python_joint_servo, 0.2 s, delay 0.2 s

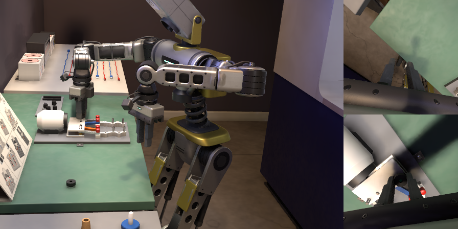R joints 79 42 -79 112 -96 96 -62, 404 -149 959, 0 0 -100, -76 -65 0, 26. L joints 121 67 -116 110 -78 89 48, 400 320 1032, 0 0 -100, 14 -99 0, 26. Torso joints 425. Base. Camera 1033 1367 1547, -54 -78 -33, -83 55 7
right.servo_j([1.381, 0.737, -1.381, 1.951, -1.682, 1.682, -1.086])
right.gripper.move(0.026)
left.servo_j([2.116, 1.174, -2.019, 1.917, -1.358, 1.560, 0.833])
left.gripper.move(0.026)
torso.move(0.425)
base.move(0.000, 0.000, 0.000)

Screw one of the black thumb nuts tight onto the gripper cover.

right.servo_j([1.346, 0.735, -1.338, 1.951, -1.696, 1.710, -0.133])
right.gripper.move(0.015)
left.servo_j([2.116, 1.175, -2.019, 1.918, -1.358, 1.561, 0.834])
